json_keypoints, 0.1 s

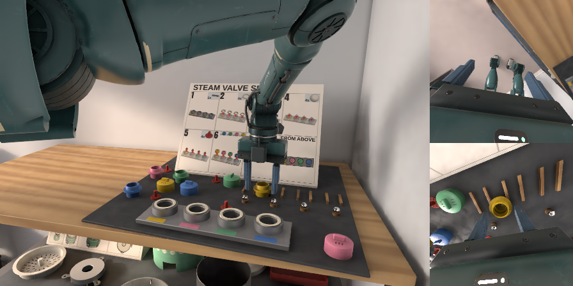R 338 -596 855, 1 0 -100, -63 -78 0, 55. L 398 124 1057, 0 0 -100, 0 -100 0, 110. Base. Camera -245 -308 1141, 93 -27 -26, -28 -96 -1
{"right": {"points": [337.8, -596.2, 975.2, 362.1, -566.9, 855.4, 314.8, -625.2, 855.0]}, "left": {"points": [397.8, 123.6, 1176.8, 397.8, 58.6, 1056.8, 397.8, 188.6, 1056.8]}, "base": [0.0, 0.0, 0.000]}

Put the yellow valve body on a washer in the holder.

{"right": {"points": [338.3, -596.4, 986.8, 363.8, -568.2, 866.9, 314.3, -624.6, 866.6]}, "left": {"points": [397.8, 123.7, 1176.7, 397.8, 58.7, 1056.8, 397.7, 188.7, 1056.7]}, "base": [-0.1, 0.0, 0.000]}
